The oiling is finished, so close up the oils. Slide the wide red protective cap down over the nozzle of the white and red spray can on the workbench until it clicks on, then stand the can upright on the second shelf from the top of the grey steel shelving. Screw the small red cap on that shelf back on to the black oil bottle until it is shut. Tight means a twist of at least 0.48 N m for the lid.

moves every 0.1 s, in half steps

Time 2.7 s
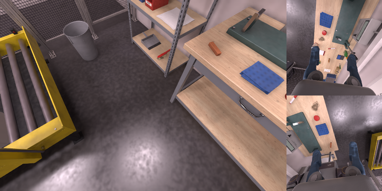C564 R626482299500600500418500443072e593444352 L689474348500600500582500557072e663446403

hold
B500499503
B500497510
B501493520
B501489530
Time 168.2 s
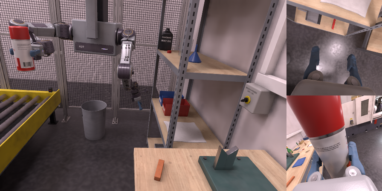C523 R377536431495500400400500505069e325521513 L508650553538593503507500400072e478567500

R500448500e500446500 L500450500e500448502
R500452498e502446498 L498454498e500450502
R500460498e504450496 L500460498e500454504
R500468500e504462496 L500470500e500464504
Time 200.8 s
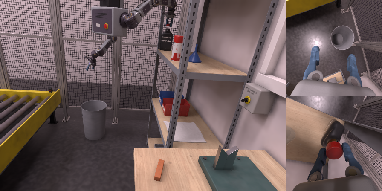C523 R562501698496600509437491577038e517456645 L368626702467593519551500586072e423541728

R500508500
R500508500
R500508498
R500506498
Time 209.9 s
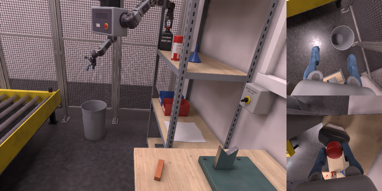C523 R561505697500600500596500526038e512455650 L368626702468593519551500586072e423541728

R500506500500564500500
R500506500500570500500
R500504500500572500500
R500504500500574500500
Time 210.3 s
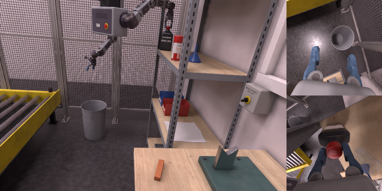C523 R562505697500600500599500487038e512457652 L368626702468593519551500586072e423541728

R500504500500572502500
R500504500500572502500
R500504500500572500500
R500504500500574500500
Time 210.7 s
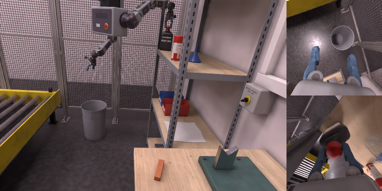C523 R562505697500600500586500448038e512460654 L368626702468593519551500586072e423541728

R500504500500572500500e500524520
R500504498500570502500
R498504498500564502500
R498504500500558502500
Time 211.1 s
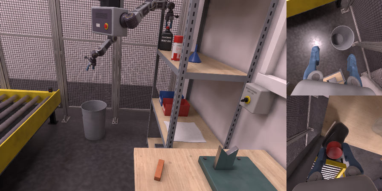C523 R562505697500600500560500420038e513463657 L368626702468593519551500586072e423541728

R498502500498548500500
R498502500500538500500
R498502500500524500500
hold
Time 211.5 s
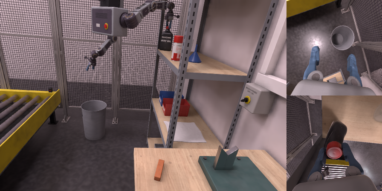C523 R561505697500600500542500409038e513465658 L368626702467593519551500586072e423541728

R500502502
hold
hold
hold
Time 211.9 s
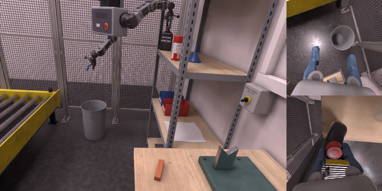C523 R562505697500600500541500409038e513465658 L368626702468593519551500586072e423541728

R500502502500502500517
hold
hold
hold
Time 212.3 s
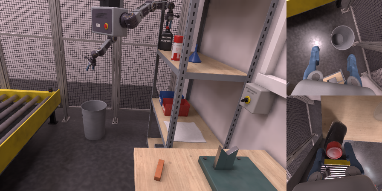C523 R562505697500600500540500408054e513465658 L368626701467593519551500586072e423541728

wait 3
R498500502
hold
R498498504
hold
hold
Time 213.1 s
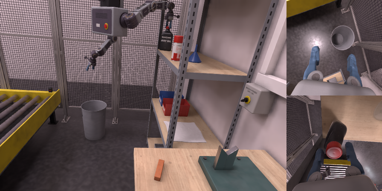C523 R562505697500600500540500408055e513465658 L368626702467593519551500586072e423541728

R500500504500498500500
hold
hold
R498500502500480500500
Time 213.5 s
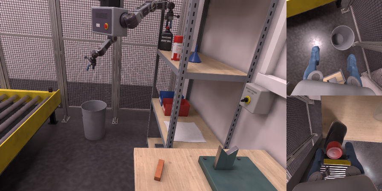C523 R562505697500600500541500409055e513465658 L368626702468593519551500586072e423541728

R498500502500458500500
R498500502500426500500
R500500500500402500500
R500500500500384500500e500474478
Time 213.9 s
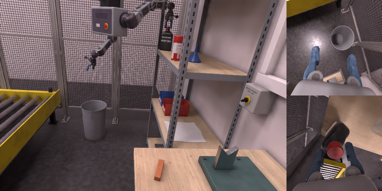C523 R561505697500600500570500428055e512462656 L368626702467593519551500586072e423541728

R500500500500374500500
R500500500500370500500
R500498500500370500500
R500500500500370500500
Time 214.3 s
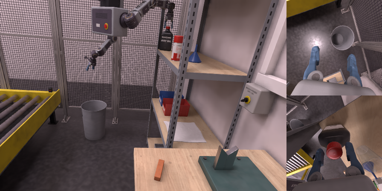C523 R561505697500600499600500494055e512458653 L368626702468593519551500586072e423541728

R500498502502368500500
R500500500502368500500
R500498500500368502500
R500500498500370500500
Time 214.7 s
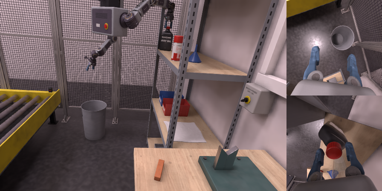C523 R561505697500600500576500565055e512455650 L368626702468593519551500586072e423541728

R500500500500370500500
R498500500502372500500
R498500500500378500500
R500500500500388500500
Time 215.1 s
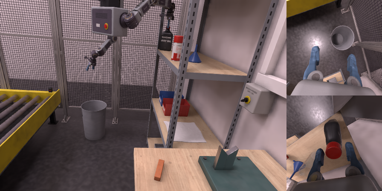C523 R561505697500600500511500599055e513455649 L368626702467593519551500586072e423541728

R500500498500404500500
R500500498500436502500
hold
hold
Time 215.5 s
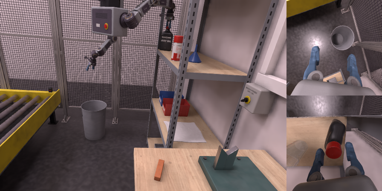C523 R561505697500600500468500595055e515456648 L368626702467593519551500586072e423541728

R502500500500498500500
hold
hold
R500502500500500500492
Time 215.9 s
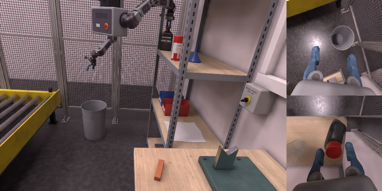C523 R561505697500600500467500594055e515456648 L368626702467593519551500586072e423541728

R500504500500500500472
hold
hold
hold
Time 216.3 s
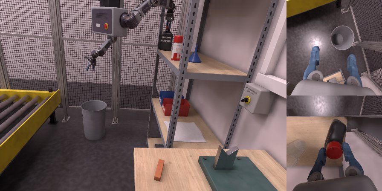C523 R562506697500600500467500594039e515456648 L368626702468593519551500586072e423541728

hold
hold
hold
R500500500
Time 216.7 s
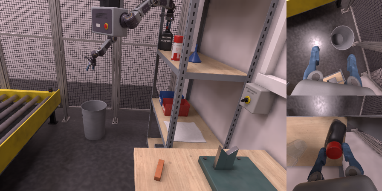C523 R562506697500600500467500594038e515456648 L368626702467593519551500586072e423541728

hold
R500504500
R500510500
R500512500
R500516500500502500500
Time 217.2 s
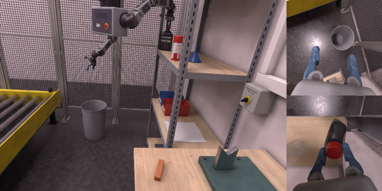C523 R562506697500600500467500594038e515456648 L368626702468593519551500586072e423541728

R500516500500516500500
R500516500500532500500
R500516500500542500500
R500516500500544500500
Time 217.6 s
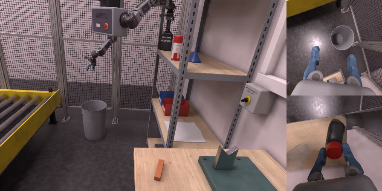C523 R562506697500600500483500599038e514456648 L368626702468593519551500586072e423541728

R500516500500532500500
hold
R500516500500508500500
hold
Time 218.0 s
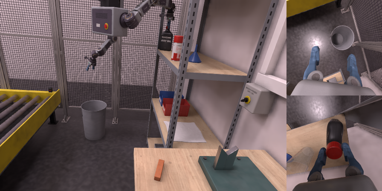C523 R562506697500600500494500600038e514455648 L368626702468593519551500586072e423541728

hold
hold
R500516500500518500500
R500516500500534500500
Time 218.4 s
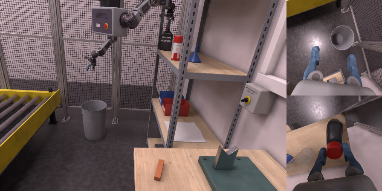C523 R562506697500600500499500600038e514455648 L368626702468593519551500586072e423541728

R500516500500546500500
R498516500500546500500
R498516500500534500500
R498516500500520500500
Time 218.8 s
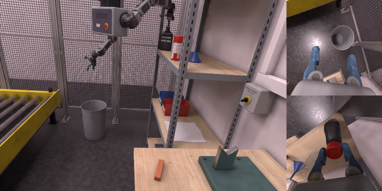C523 R562506697501600500522500598038e513455648 L368626702468593519551500586072e423541728

hold
hold
hold
R500516500500516502500
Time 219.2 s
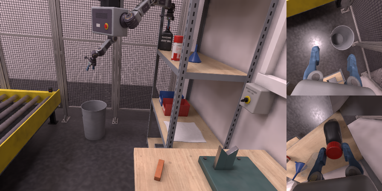C523 R562506697501600500524500597038e513454648 L368626702468593519551500586072e423541728

R500516500500532502500
R498516500500546500500
R498516500500548500500
R498514500500536500500
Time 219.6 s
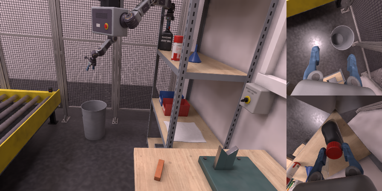C523 R562506697500600500547500588038e513454648 L368626702468593519551500586072e423541728

hold
hold
hold
hold
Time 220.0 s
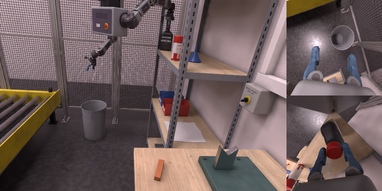C523 R562506697501600500551500586038e513454648 L368626702468593519551500586072e423541728

R498514500500516500500
R498516500500534500500
R498516500500546500500
R498516500500548502500
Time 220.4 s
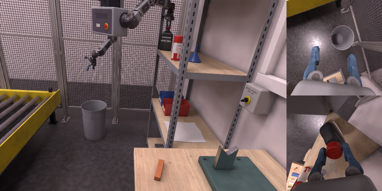C523 R562506697501600500565500576038e512454649 L368626702468593519551500586072e423541728

R498516500500536500500
hold
hold
hold
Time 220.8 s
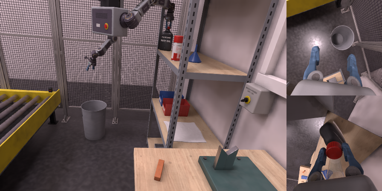C523 R562506697500600500574500568038e512454649 L368626702468593519551500586072e423541728

hold
R498518500
R498520500
R498522498
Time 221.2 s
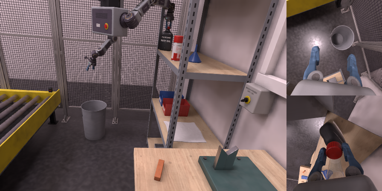C523 R562506697501600500574500568038e512454649 L368626702468593519551500586072e423541728

R498524498
R498528498
R498530498
hold
hold
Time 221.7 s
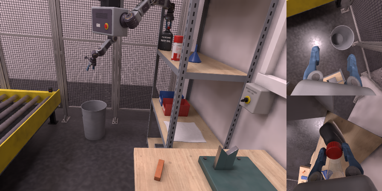C523 R562506697501600500574499568038e512454648 L368626702468593519551500586072e423541728

hold
R498534498
R496536498
R496538498
hold
R496502498500500500500
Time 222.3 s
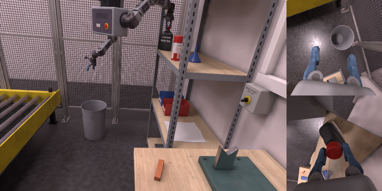C523 R562506697501600501574498568038e512453648 L369626702468593519551500586072e423541728

hold
hold
hold
hold
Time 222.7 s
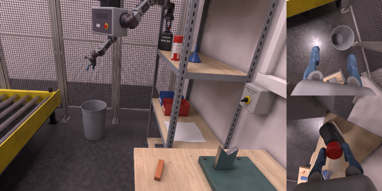C523 R561506697502600501574498568038e512453648 L368626702468593519551500586072e423541728

R498504500500506502500
R498504500500510502500
R498504500500510502500
hold
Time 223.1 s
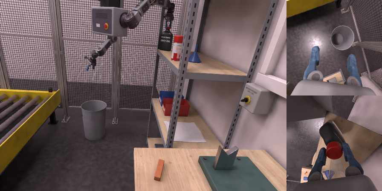C523 R561506697501600501577498564038e512453648 L368626702468593519551500586072e423541728

hold
hold
R500502500500506500500
R500502500500512500500
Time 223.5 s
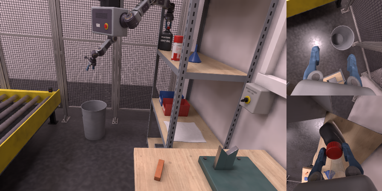C523 R561506697501600501578498563038e512453648 L368626702468593519551500586072e423541728

hold
hold
hold
hold
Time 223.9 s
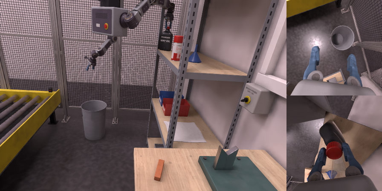C523 R561506697501600501580498560038e512453648 L368626702468593519551500586072e423541728

R500500500 L511506491498498498500
R500496500 L526510480495496494500
R500492500498502502500 L545518464489494489500
R498486500 L562522451487492485500
